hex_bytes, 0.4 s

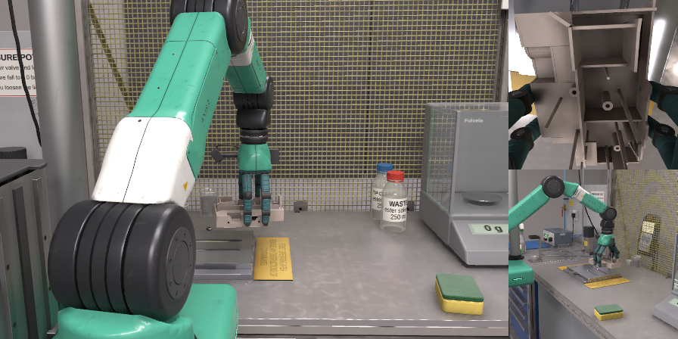R -4 314 1049, -1 100 0, -11 0 99, 91, tips 19 -56 147, 18 51 147, -18 52 147, -18 -55 147. Camera 415, 0 21 98, 100 1 0

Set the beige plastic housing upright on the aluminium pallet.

BF283784580F8179A7650800800800800800800800800800800800800
